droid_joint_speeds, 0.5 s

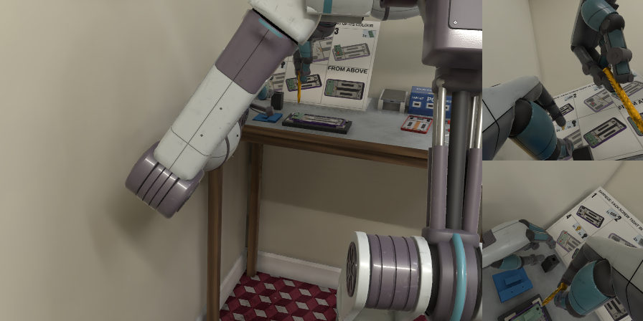R joints 114 9 -101 105 -133 72 -98, 638 248 952, 3 -1 -100, 92 40 3, 0, tips 22 48 153, 25 70 154, 9 56 78. L joints 15 33 1 108 21 10 26, 707 349 906, 88 -31 -36, -41 -10 -91, 12, tips 22 -35 154, 23 -82 155, 9 -54 92. Torso joints 463. Base. Camera -817 214 1254, 92 13 -37, 15 -99 3

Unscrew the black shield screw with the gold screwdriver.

[-0.12, -0.38, 0.12, -0.36, 0.21, 1.06, 1.21, 1.00, 0.000, 0.012, -0.004, 0.002, -0.009, -0.004, 0.000, 0.000, 0.000, 0.00, 0.00, 0.00, 0.00, 0.00, 0.00, 0.00, 0.89, 0.000, 0.000, 0.000, 0.000, 0.000, 0.000, 0.000, 0.000, 0.000, 0.000, 0.000, 0.000, 0.000]
